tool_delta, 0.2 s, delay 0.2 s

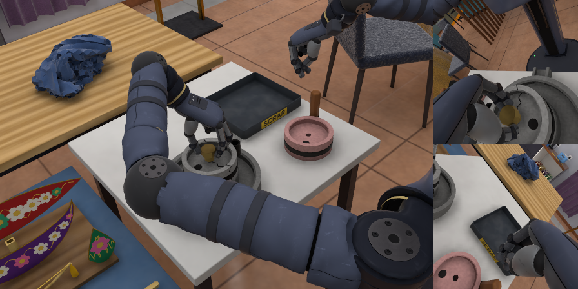R 165 584 943, 0 100 0, -88 0 47, 0, tips 15 57 119, 23 48 124, 5 39 119, -10 43 56, -22 42 51. L -68 648 750, 0 100 0, -99 0 12, 29, tips 15 -23 124, 24 -66 126, 6 -66 126, -10 -40 66, -21 -39 60. Camera 785, -5 65 76, 100 8 0

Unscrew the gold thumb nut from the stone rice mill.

R500500500t507529478i495482490m499490493r500500500l500500500 L500500500500500500482t501479495i498511496m499510496r500500495l501499496
